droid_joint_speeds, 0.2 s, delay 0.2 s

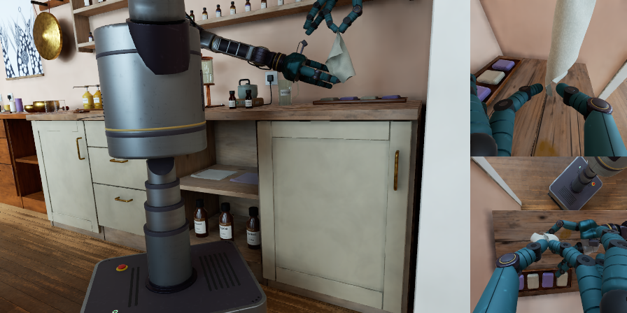R joints -17 71 21 33 -36 105 -104, 777 70 1235, -26 -13 -96, -70 71 10, 0, tips 0 -16 233, 37 124 232, 0 10 234, -37 139 227. L joints 68 79 57 120 -9 -21 -5, 775 110 1021, 76 -54 -36, -57 -82 0, 31, tips 0 33 231, 37 -164 206, 0 -27 234, -37 -164 207. Torso joints 242. Camera -14 -1203 992, 24 95 -20, 97 -25 -5

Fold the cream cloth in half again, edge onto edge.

[0.00, 0.00, 0.00, 0.00, 0.00, 0.00, 0.00, 1.00, 0.000, 0.000, 0.000, 0.000, 0.000, 0.000, 0.000, 0.000, 0.000, 0.000, 0.000, 0.000, 0.00, 0.00, 0.00, 0.00, 0.00, 0.00, 0.00, 0.91, 0.000, -0.011, 0.000, 0.000, 0.000, 0.000, 0.000, 0.015, 0.000, 0.000, 0.000, 0.000, 0.000]
